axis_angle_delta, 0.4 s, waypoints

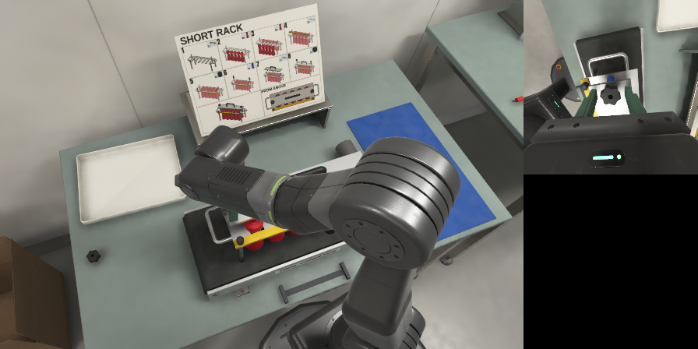R 451 119 289, 0 0 -100, 96 -26 0, 50. Base. Camera 96 255 1082, 43 -26 -87, -50 -86 1

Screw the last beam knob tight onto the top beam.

position: 0.5 0.9 4.0; rotation: -0.01 -0.03 1.00 6.5
base: 0.0 0.1 0.0
